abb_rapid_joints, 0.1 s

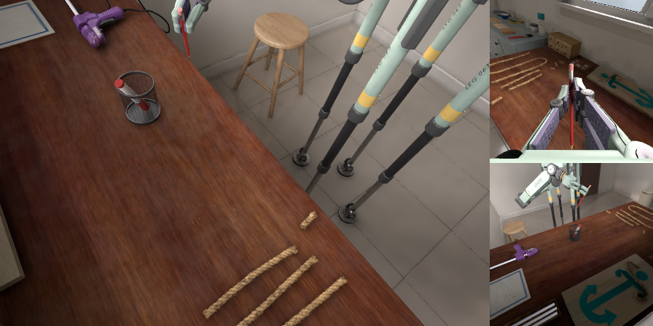R joints 28 75 -56 134 -103 63 13, 544 371 1044, 16 90 -40, 98 -10 17, 6. Torso joints 587. Camera 409 791 1312, 0 -54 -84, -98 -16 10
MoveAbsJ [28.1,75.3,-56.0,134.2,-102.9,63.1,13.2], vmax, fine, tool0;
g_MoveTo 6.4;
Set_torso [586.8];

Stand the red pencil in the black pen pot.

MoveAbsJ [32.1,68.0,-57.6,135.4,-107.7,58.1,11.0], vmax, fine, tool0;
g_MoveTo 0.0;
